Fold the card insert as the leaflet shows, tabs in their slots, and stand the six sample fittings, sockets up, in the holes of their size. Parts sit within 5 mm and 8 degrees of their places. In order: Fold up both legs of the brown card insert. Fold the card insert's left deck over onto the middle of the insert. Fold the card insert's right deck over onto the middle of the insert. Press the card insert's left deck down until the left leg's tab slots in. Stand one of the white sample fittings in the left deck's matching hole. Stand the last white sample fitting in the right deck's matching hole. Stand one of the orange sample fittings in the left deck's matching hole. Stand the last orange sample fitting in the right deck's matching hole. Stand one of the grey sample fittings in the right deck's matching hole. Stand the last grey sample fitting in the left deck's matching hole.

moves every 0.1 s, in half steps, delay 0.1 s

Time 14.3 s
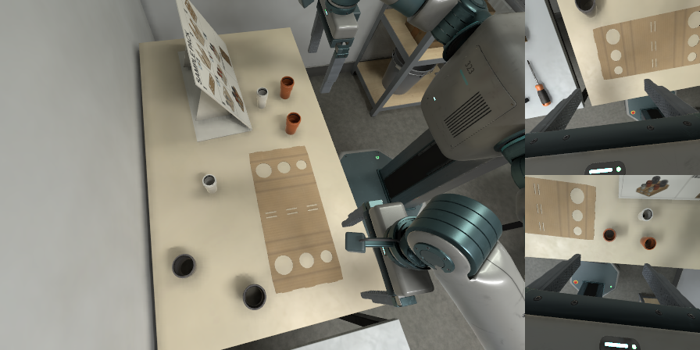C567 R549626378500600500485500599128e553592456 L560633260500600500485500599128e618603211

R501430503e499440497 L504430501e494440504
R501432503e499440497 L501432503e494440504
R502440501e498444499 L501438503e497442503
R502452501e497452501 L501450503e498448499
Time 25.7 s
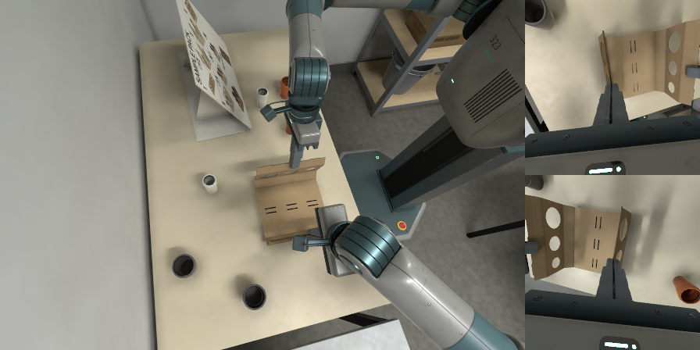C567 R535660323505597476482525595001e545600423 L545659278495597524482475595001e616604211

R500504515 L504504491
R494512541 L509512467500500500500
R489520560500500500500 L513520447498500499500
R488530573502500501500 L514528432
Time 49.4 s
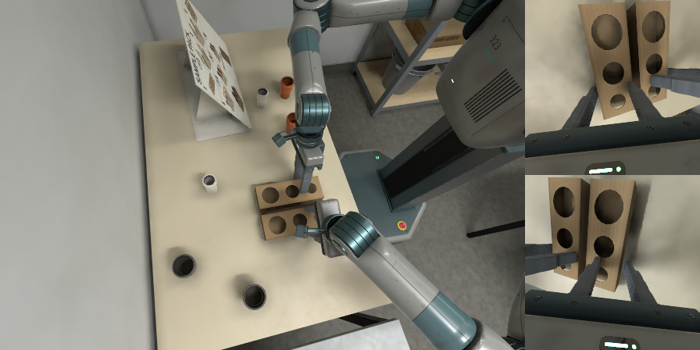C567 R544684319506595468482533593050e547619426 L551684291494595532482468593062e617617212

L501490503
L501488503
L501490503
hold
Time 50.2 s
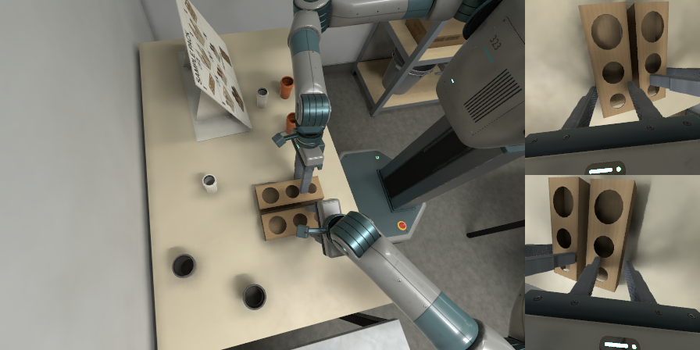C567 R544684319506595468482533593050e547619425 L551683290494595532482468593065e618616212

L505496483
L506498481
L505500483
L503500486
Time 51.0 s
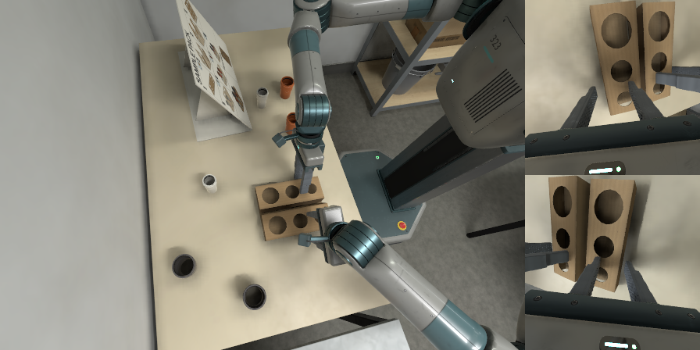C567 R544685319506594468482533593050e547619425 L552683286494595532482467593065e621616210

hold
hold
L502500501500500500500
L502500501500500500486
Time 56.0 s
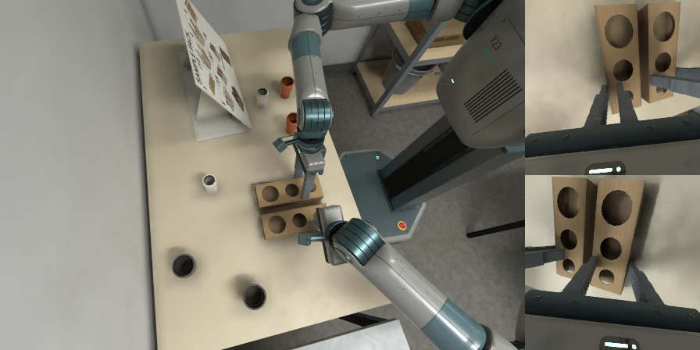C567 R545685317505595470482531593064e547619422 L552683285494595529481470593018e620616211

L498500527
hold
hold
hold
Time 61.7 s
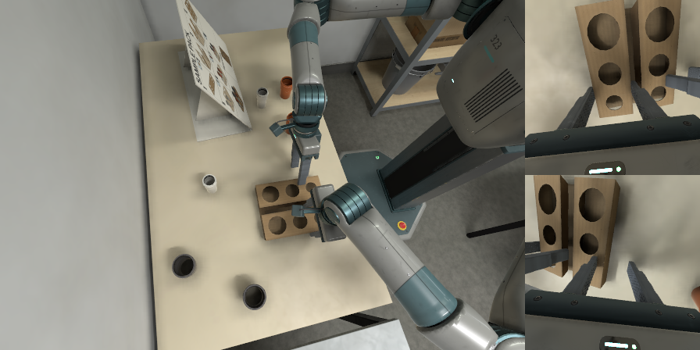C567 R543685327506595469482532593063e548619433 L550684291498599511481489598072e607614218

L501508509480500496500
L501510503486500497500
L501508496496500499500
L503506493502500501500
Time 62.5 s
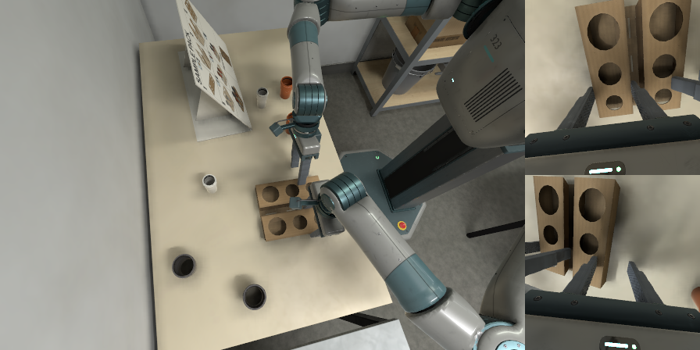C567 R543685327506595469482532593063e548619433 L551686290499600503481497598072e603614222

L502506490512500503500
L502506490512500503500
L501506492510500502500
L500506494510500502500
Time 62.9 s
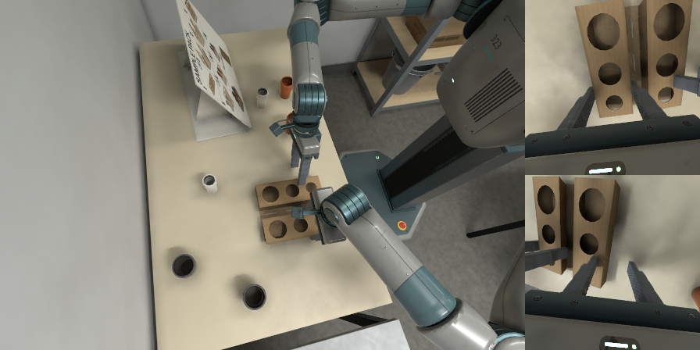C567 R543685327506595469482532593063e548619433 L551686289498599511481489598072e609615218

L500506494
L500506496506500502500
hold
hold
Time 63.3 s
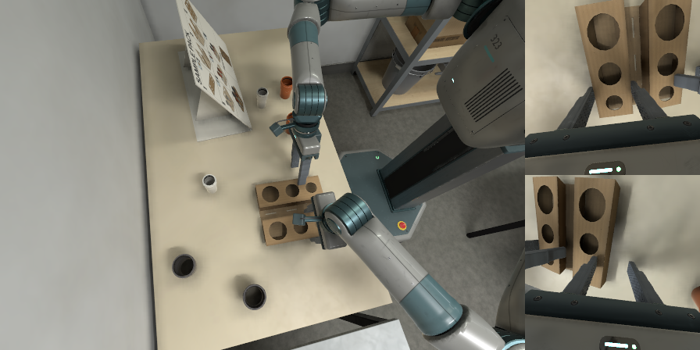C567 R543685327506595469482532593063e548619433 L551686288497599515481485597072e611615216

hold
R500508504 L499500504
L498496510
R502510505 L496494516492500499500
L495492522484500498500
L494492526482500497500
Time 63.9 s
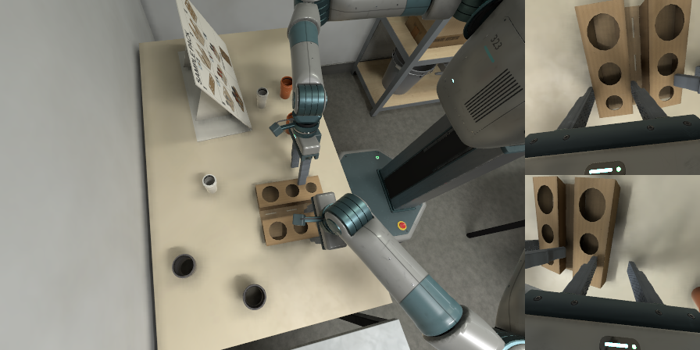C567 R543685327506595469482532593063e548619433 L551686288497599514481486597072e610615217

L496494526484498498500
L495496524487498499500
R504510501 L496498520487498499500
L499502508487500499500
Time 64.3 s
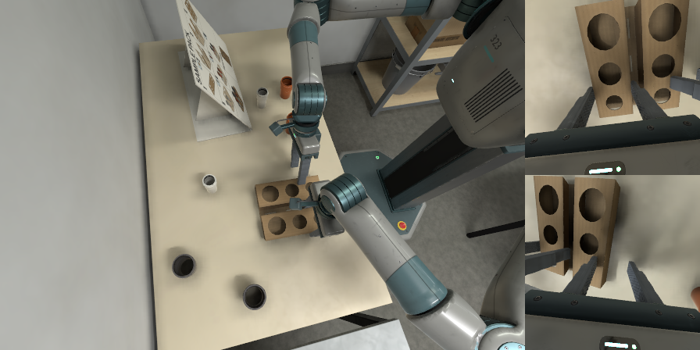C567 R543685328506595468482532593063e548619434 L550685291499600503481497598072e603614222

L501506498487500499500
L502508490489500500500
L502510484490500498500
L504510480492500499500
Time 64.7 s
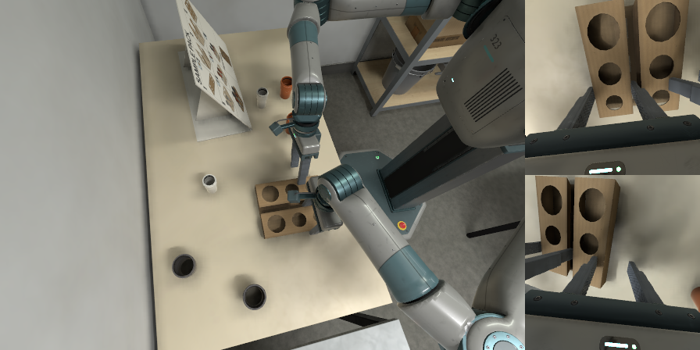C567 R543685328506595468482532593063e548619433 L550685292500600498481502598072e600614225

L505510478496498500500
L505510478500498500500
L505510478502498501500
R502510505
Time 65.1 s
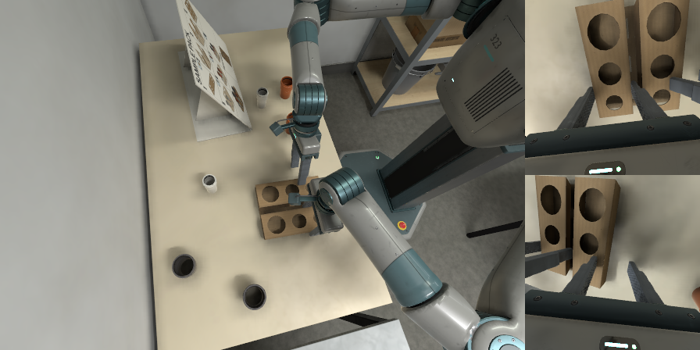C567 R543685327506594468482533593064e548619433 L550685291499600501482499598072e602614223

hold
hold
hold
L504512484494498500500
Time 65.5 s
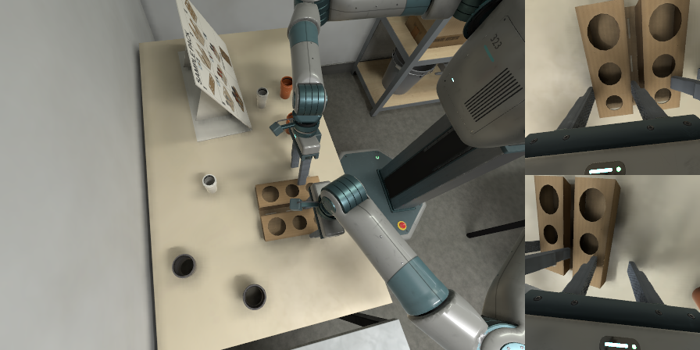C567 R543685327506594468482533593064e548619433 L550685290498600504482496598072e604614221

L506514481496498499500
L505514478500498500500
L505516478502498501500
L504518480504498501500
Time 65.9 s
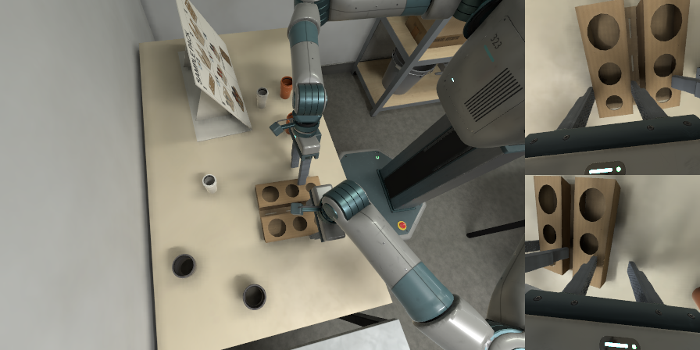C567 R543685327506594468482533593064e548619433 L551686289498600509482491598072e607615218

L504518480504498501500
L505520483504498500500
L504520484504498500500
L506520485503498499500
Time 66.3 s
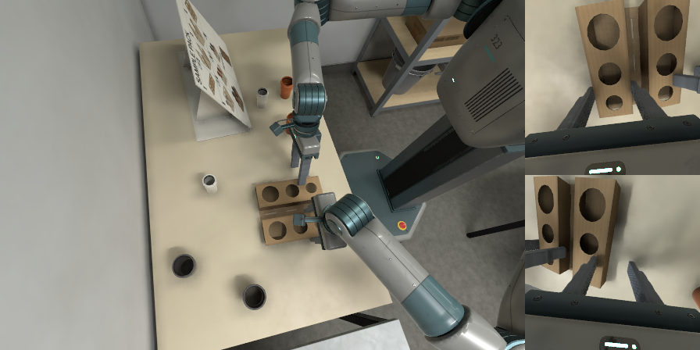C567 R543685327505595468482533593063e548619433 L551686288496599516482483597072e611615216

L505520487502498501500
hold
hold
hold
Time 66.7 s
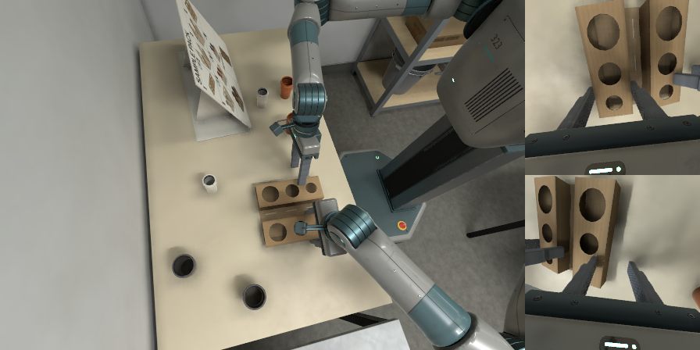C567 R543685327506595468482533593063e548619433 L551687287495598521482478596072e615616214

hold
L504510495496498499500
L503506499498498499500
L502500505
L502494512498498499500
L501492520493498497500e472490515
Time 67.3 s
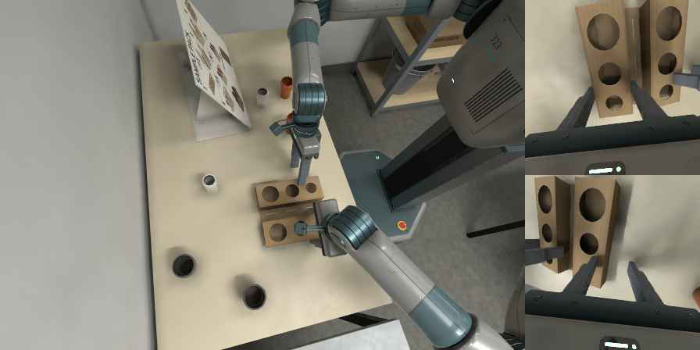C567 R543685327506595468482533593063e548619433 L551687287495598522482478596072e615616214

L498488525486498497500
R502510505 L499490530484498496500
L497492529484500496500
L498496527488500497500
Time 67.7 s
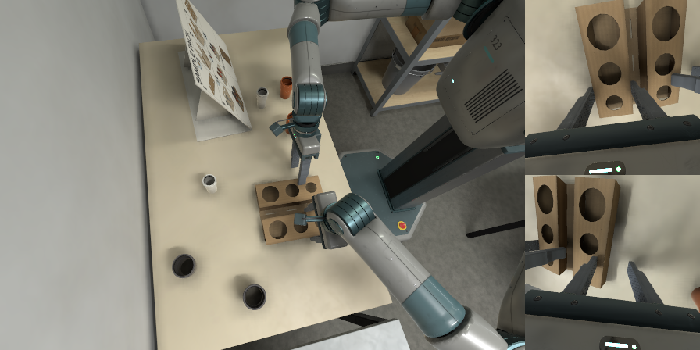C567 R543685328506595468482532593063e548619434 L551685289496599515481485597072e610614216

L496498526491500496500
hold
L498502514
hold
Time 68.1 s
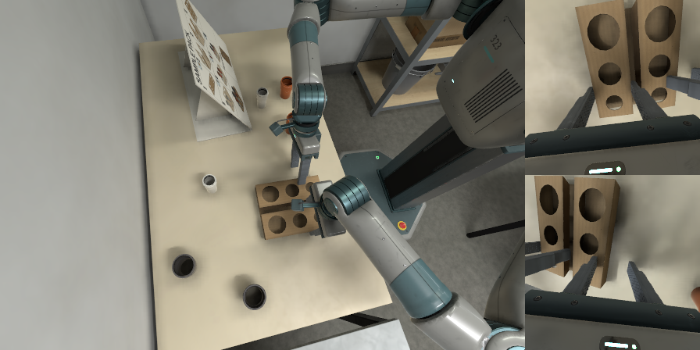C567 R543685328506595468482532593063e548619433 L550685292497600507481492598072e604614221

hold
hold
L500502506503500499508
L499500504
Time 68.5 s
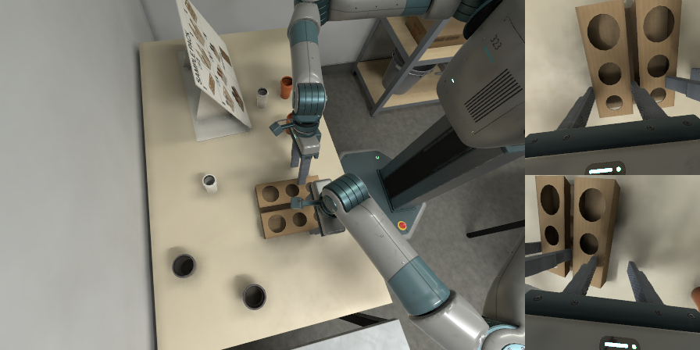C567 R543685328506595468482532593063e548619433 L550685293497600507481493598072e604613221

hold
hold
hold
hold
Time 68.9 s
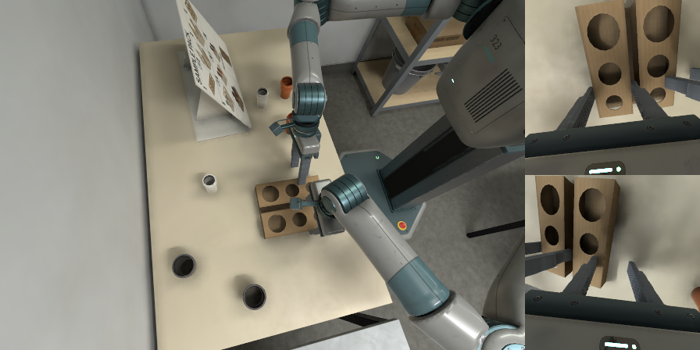C567 R543685328506595468482532593063e548619434 L550685293498600508481492598073e604614221

hold
L499500502502500501514
L499496502502500501506
L502486501504500501500
L502474501506500502500
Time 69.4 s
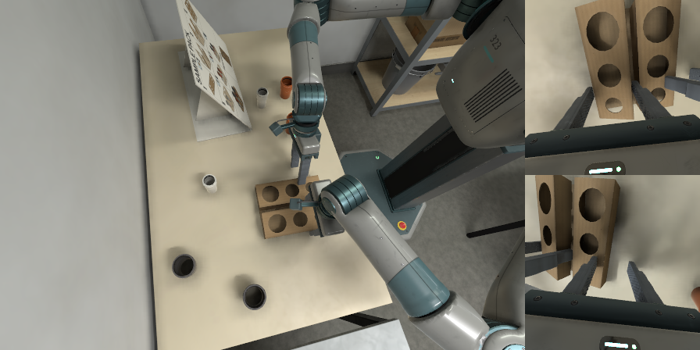C567 R543685328506595468482532593063e548619434 L550684293498600509481491598079e604613221

L502462501512500503500
L500456500514500503500
L500464500512500503500
hold
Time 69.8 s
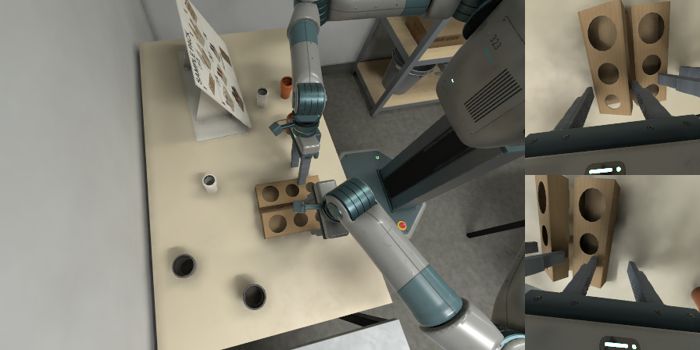C567 R543685328506595468482532593063e548619434 L550679292496599514481485597079e607612218

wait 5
L502500501
hold
hold
L505492493513500501500
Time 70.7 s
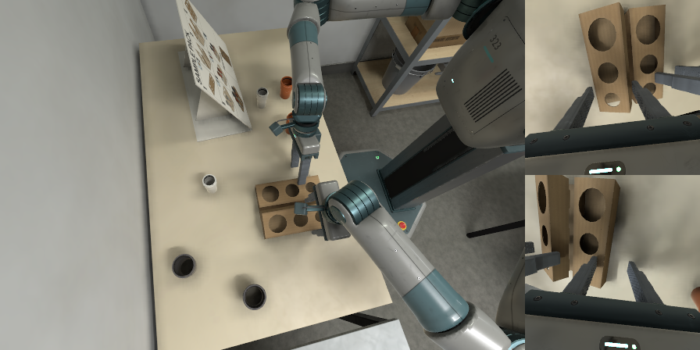C567 R543685328506595468482532593063e548619434 L550677292496599516481483597079e608611217

L506488485525500503484
L506498479526500504500
L506514479518502503490
L505532487510500502500
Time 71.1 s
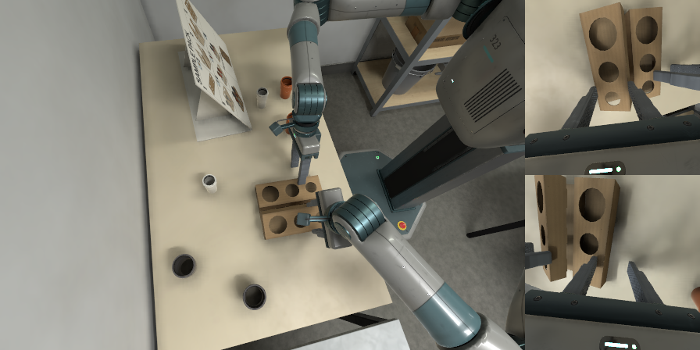C567 R543685328506595468482532593063e548619434 L551676291495596526482473595064e614612213

L503540493
L502536501500500500500
L500528504
L500516511
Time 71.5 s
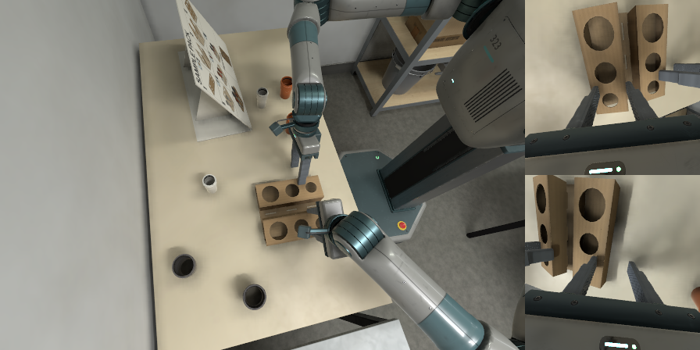C567 R543685328506595468482532593063e548619433 L551682289494595531482469593054e618616212

L499510519
L500508522
hold
hold
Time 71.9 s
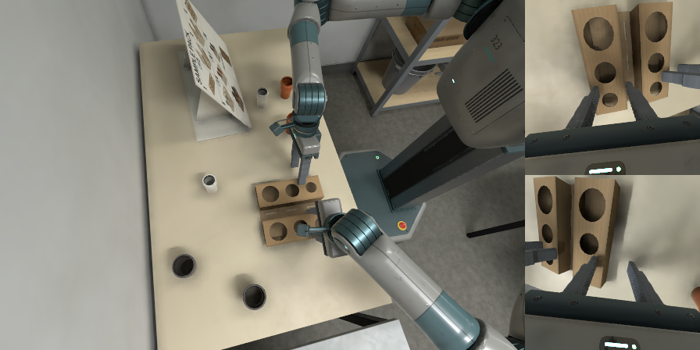C567 R543685328506595468482532593062e548619433 L551682289494596528482471594055e617616212

hold
hold
hold
L502502505504500500500
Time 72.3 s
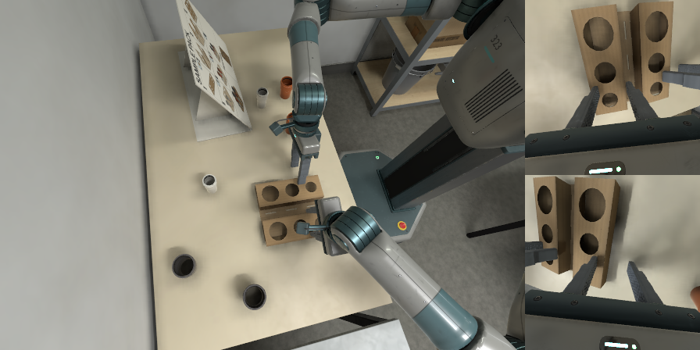C567 R543685328506595468482532593062e548619434 L551682290495596527482472594056e616616213

L505496493
L506496481506500500500
L508496471510500502500
L508500469514500503500
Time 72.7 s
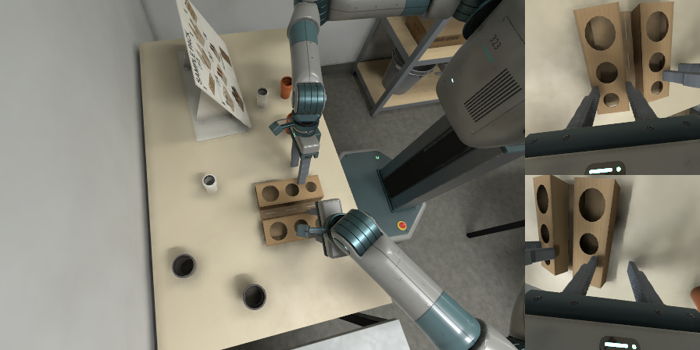C567 R543685328506595468482532593063e548619434 L551682288495595529482470594054e617615212

L506502474516500504500
L506508485518500503500
L502514494516500502500
L500512504512500503500
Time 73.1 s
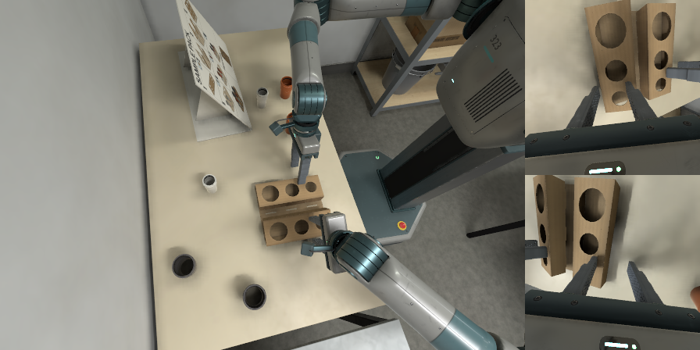C567 R543685328506595468482532593063e548619434 L552683284493592538483461591054e625616208

L498510514e497500501
L498504521500500500500e484498507
L497498523496500500500
L497494525490500498500
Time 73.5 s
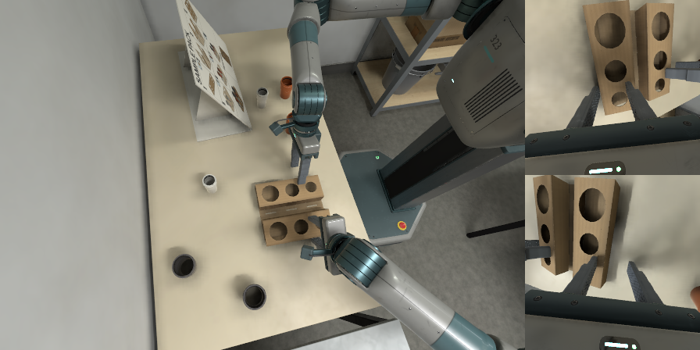C567 R543685328506595468482532593063e548619434 L552684285492591541483458589054e626617208

L497492525486500497500
L496494526484500496500
L497494525484500498500
hold
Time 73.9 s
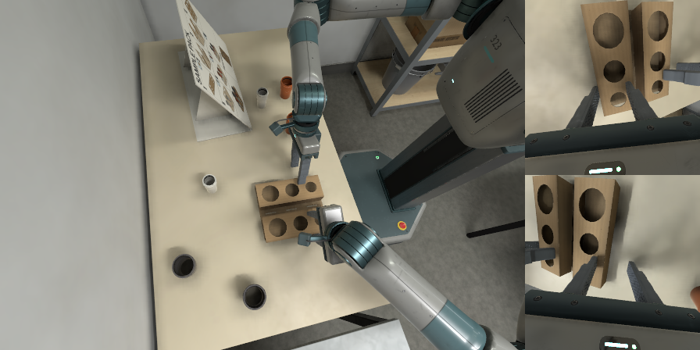C567 R543685328506595468482532593062e548619434 L551683288494594534482466592055e621616210

hold
L500498506
hold
hold
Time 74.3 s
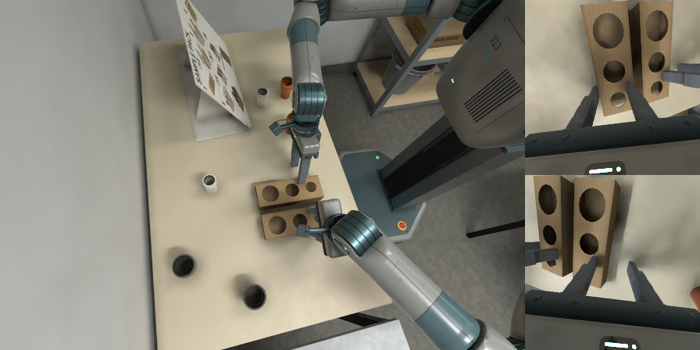C567 R543685328506595468482532593062e548619434 L551683290494595530482469594055e617615212

hold
L499498508
L499498513
L498500514
L498500516
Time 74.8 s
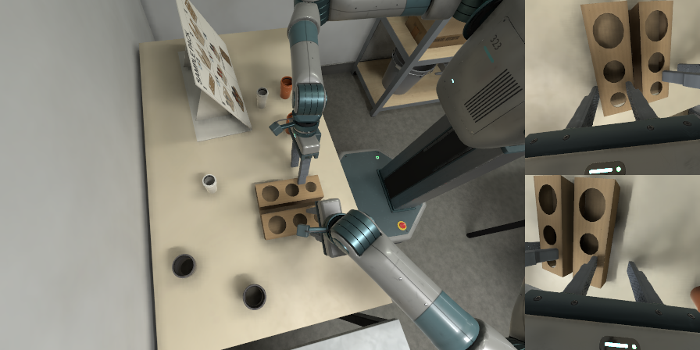C567 R543685328506595468482532593062e548619434 L551683290494595530482470594055e617615212

L498500514
hold
hold
hold
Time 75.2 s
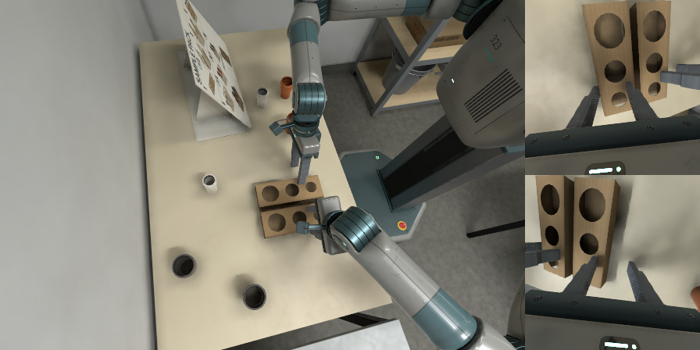C567 R543685328506595468482532593062e548619434 L551683291494595529482470594055e616616213

hold
hold
L498502510
hold
hold
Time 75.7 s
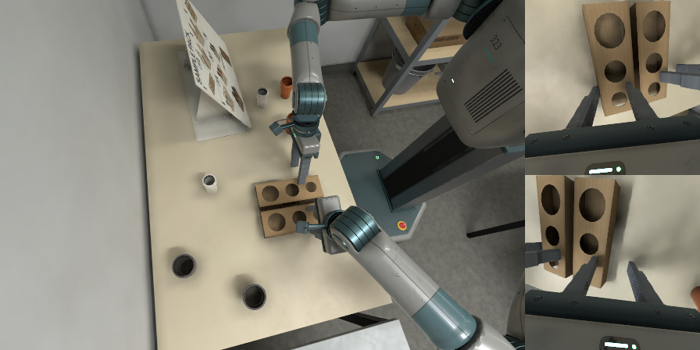C567 R543685328506595468482532593062e548619434 L551683291494595529482470594055e616616213

hold
hold
L501500503
L501500498
L501502496
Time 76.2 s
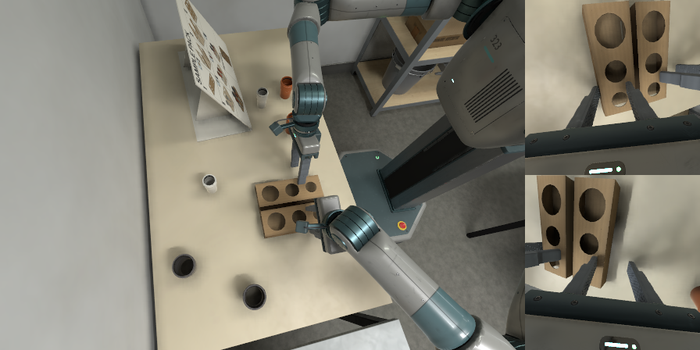C567 R543685328506595468482532593063e548619434 L551683291494595530482470594054e616616213

L501504496
hold
hold
hold
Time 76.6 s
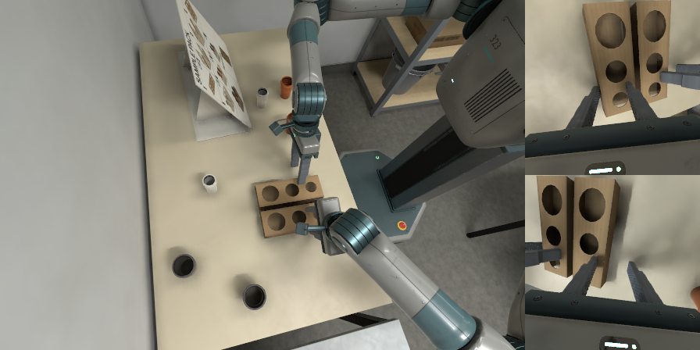C567 R543685328506595468482532593063e548619434 L551684291494595531483469593054e617616212

hold
L502502501
L502504501
L502504501
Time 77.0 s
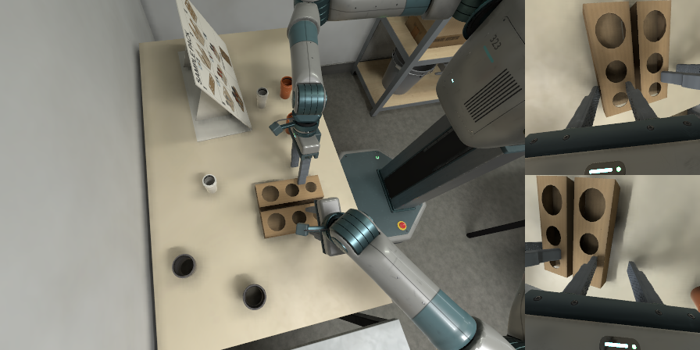C567 R543685328506595468482532593063e548619434 L551684291494595531483469593054e617616212

L500504500
hold
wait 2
R503502503504500500506 L503500497498500499507
R502492505504500501500 L502494494
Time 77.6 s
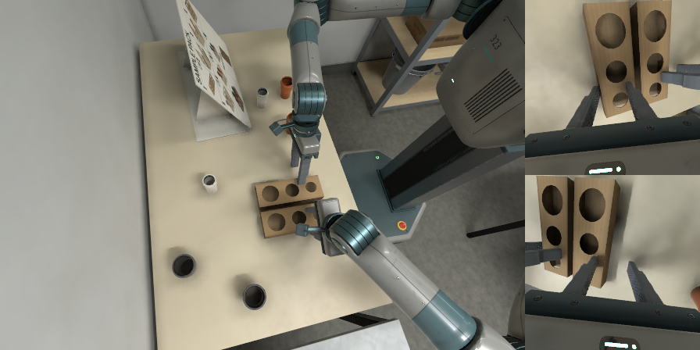C567 R543685328506595468482532593063e548619434 L551684291494595531483468593054e617616212

R497472503504500506500 L503474493494500498500
R484450502506502511500 L502448486492500499500
R454442497508502516500 L505430465486500498500
R424448491511504520500 L509426439484500498500
